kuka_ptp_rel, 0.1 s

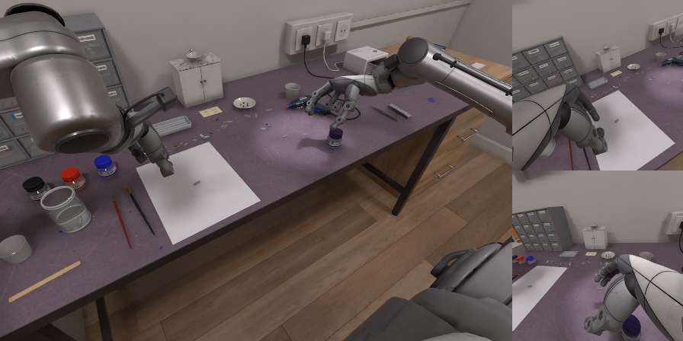R joints -5 84 15 102 116 -55 17, 543 -512 864, 2 66 -75, 100 -1 2, 69, tips 12 8 133, 25 94 136, 7 94 135, -11 43 71. L joints 95 37 -68 110 -116 76 -81, 529 -106 905, -2 -32 -95, -100 7 -1, 6, tips 17 -35 122, 19 -67 124, 7 -47 80, -11 -43 71. Torso joints 524. Camera 125 -47 1229, 62 -39 -68, -53 -85 0

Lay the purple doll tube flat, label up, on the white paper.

R: PTP_REL {A1 0.32, A2 -0.84, A3 0.72, A4 -2.57, A5 1.27, A6 -1.87, A7 -1.37}
R: GRIP(69.2)
L: PTP_REL {A1 -0.44, A2 -1.38, A3 -0.65, A4 -1.05, A5 -2.04, A6 0.45, A7 2.73}
L: GRIP(5.1)
